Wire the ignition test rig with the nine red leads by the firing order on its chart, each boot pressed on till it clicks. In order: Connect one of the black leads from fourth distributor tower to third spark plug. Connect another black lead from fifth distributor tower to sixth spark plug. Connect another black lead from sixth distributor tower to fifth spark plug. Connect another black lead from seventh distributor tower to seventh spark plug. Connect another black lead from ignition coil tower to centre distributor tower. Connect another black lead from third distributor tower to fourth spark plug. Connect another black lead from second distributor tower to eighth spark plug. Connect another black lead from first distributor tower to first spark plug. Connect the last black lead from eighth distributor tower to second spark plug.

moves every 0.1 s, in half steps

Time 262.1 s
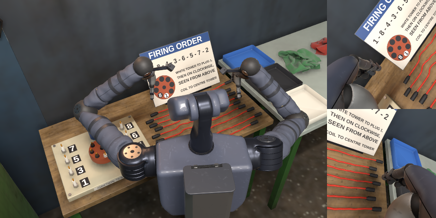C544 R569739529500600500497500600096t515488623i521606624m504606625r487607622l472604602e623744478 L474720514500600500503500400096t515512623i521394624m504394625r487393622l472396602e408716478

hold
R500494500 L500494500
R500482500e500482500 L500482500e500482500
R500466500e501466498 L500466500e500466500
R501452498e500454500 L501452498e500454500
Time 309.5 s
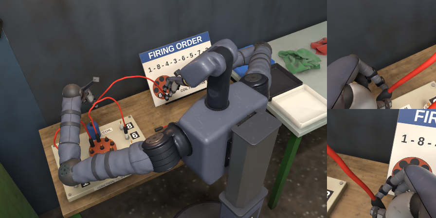C544 R486755539447581476458500591004t517533624i518560626m506545563r490543556l478542550e600710556 L405739514533593516542501409005t515467624i519441626m507454562r490457555l477457551e406723411

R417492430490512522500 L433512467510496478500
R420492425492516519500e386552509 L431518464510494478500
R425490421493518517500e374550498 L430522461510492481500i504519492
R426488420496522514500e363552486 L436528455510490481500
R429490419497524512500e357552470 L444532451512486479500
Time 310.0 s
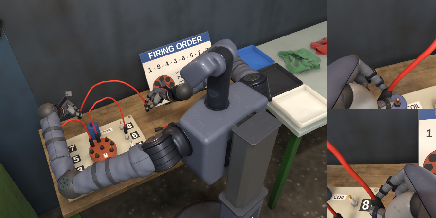C544 R464752518431570481474500597004t518533624i518560626m506545563r490543556l478542550e568724556 L388744504549583528549500413005t517468624i518441626m507455562r490457556l478458551e408726400

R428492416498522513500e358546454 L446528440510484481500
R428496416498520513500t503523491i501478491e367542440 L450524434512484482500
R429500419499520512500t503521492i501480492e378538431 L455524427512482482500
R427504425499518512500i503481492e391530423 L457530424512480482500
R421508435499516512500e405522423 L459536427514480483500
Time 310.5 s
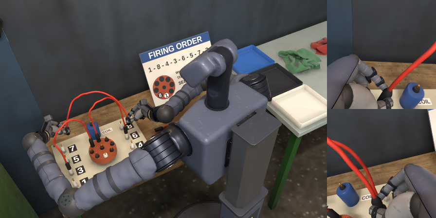C544 R443752498421561494492500600004t519534624i516560625m506545563r490543556l478542550e533735540 L375752485556569546563500422005t517467624i519441626m507455562r490457556l478458551e412727384

R416512446499514509500t501520492e424530419 L465544434513482484500
R414518467500510507500t500522491i504478491e445532423 L472548445511484488500
R417524484499506504500t501526489i505474489e459518442 L478546457509484489500
R429530499t501530486i506470485 L488546471507488493500
R445530507501500503500t502534483i507466482 L495544482506492494500
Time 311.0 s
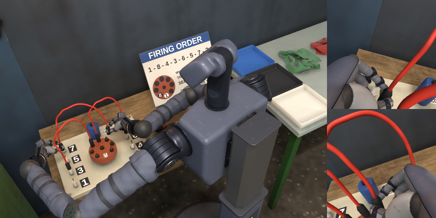C544 R422758491418558500500500600003t519534624i516560625m506545563r490543556l478542550e518740522 L369764473555559560573500432005t517467624i519441626m507455562r490457556l478458551e417730374

R466528508t502537480i508463478 L498536492
R483524508t503540477i509459475 L499528497501498498500
R494514506t502538479i508462477 L501516498
Rt501530485i507467483m500500499r500501499
Rt499522491i505474489m500501498r500501498l500501499
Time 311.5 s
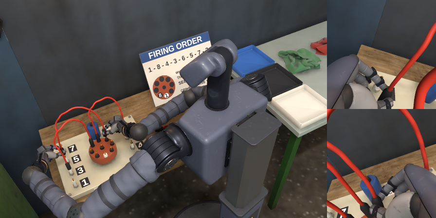C544 R418762492418557500499500600003t519535624i515560625m506545562r490544555l478542550e517741519 L368769473555557561574500433005t517467624i519441626m507455562r490457556l478458551e419734375

Rt498518494i504479492r500500499
Rt498519493
Rm500499501r500500501l500499501
L501498503
R502500501 L502498504
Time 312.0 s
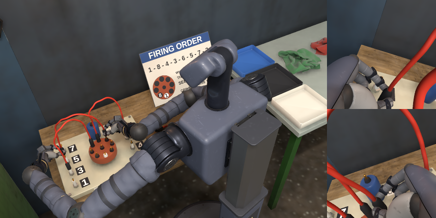C544 R418762492418557500499500600004t513534624i518560626m506545562r490544556l478542550e517741519 L368769473555557561574500433005t517467624i519441626m507455562r490457556l478458551e419734375

Rt504519493 L502498504
hold
Lt504480493i501520492
Rt505519493l501500500
hold
